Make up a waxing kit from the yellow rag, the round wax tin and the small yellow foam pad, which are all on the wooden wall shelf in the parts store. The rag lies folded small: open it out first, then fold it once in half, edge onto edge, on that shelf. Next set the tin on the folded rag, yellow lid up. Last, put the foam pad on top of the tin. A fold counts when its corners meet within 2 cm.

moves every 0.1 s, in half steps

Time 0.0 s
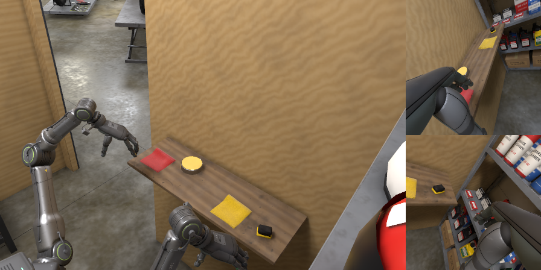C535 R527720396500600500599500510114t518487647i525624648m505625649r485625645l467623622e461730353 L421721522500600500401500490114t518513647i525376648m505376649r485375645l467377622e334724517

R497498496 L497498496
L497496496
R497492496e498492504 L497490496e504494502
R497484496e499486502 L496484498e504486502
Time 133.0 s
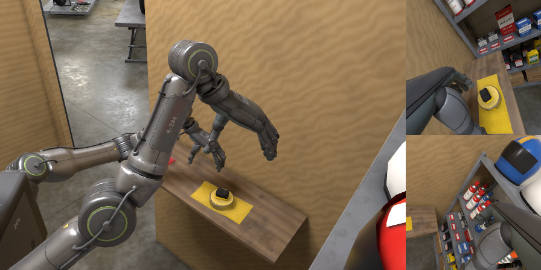C535 R528605396500600500599500510114t518487647i525624648m505625649r485625645l467623622e461615353 L515714503500600500404500527109t518508648i526381649m505381649r485380645l467382625e427713522

hold
hold
hold
hold
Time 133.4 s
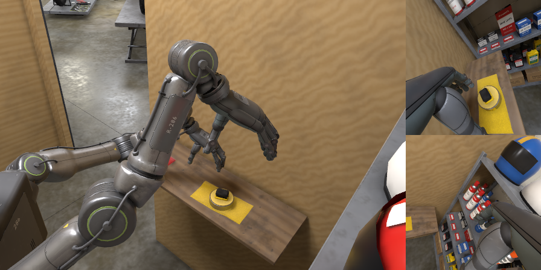C535 R528605396500600500599500510114t518487647i525624648m505625649r485625645l467623622e461615353 L515714503500600500404500527109t518508648i526381649m505381649r485380645l467382625e427713522

done
